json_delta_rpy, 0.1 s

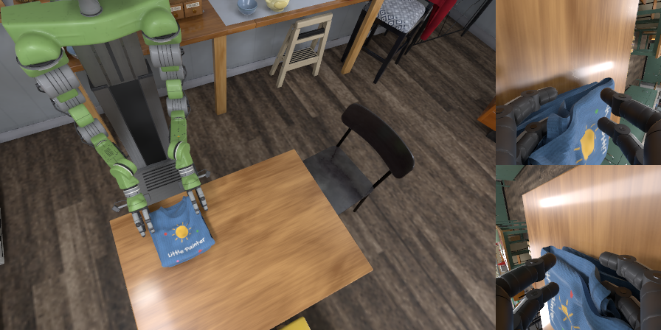R 592 -104 82, 79 0 -61, -61 -1 -79, 46, tips 18 -31 147, 18 31 147, -18 31 147, -18 -31 147. L 590 116 84, 80 1 -61, 61 1 80, 45, tips 19 31 147, 18 -31 147, -18 -31 147, -18 30 147. Base. Camera 1040 46 1205, -43 26 -86, 42 90 6

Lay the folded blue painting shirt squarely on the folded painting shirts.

{"right": {"position": {"x": -0.6, "y": -4.6, "z": 0.1}}, "left": {"position": {"x": -0.6, "y": 5.4, "z": 0.0}}}
